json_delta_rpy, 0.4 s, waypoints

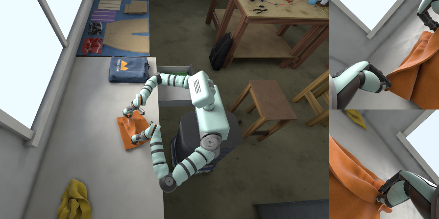R 614 -82 864, 4 0 -100, 99 15 4, 0, tips 12 28 104, 17 40 105, 2 41 105. L 553 126 893, 12 2 -99, -98 -12 -12, 0, tips 10 -38 104, 17 -34 102, 2 -41 107. Base. Camera 456 526 1932, -9 -53 -85, -100 7 6

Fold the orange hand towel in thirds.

{"right": {"position": {"x": 36.1, "y": -1.9, "z": 20.8}, "rotation": {"roll": 0.4, "pitch": -1.0, "yaw": 0.3}, "grip": 0.00, "thumb": {"thumb_x": 6.1, "thumb_y": 36.5, "thumb_z": -19.0}, "index": {"index_x": -2.5, "index_y": -23.2, "index_z": -12.9}, "middle": {"middle_x": 2.3, "middle_y": -13.4, "middle_z": -7.3}}, "left": {"position": {"x": 42.5, "y": 7.1, "z": 20.7}, "rotation": {"roll": 0.2, "pitch": -2.5, "yaw": 0.9}, "grip": 0.01, "thumb": {"thumb_x": 7.3, "thumb_y": -32.1, "thumb_z": -19.9}, "index": {"index_x": -3.7, "index_y": 18.1, "index_z": -12.2}, "middle": {"middle_x": 2.9, "middle_y": 15.4, "middle_z": -9.3}}}
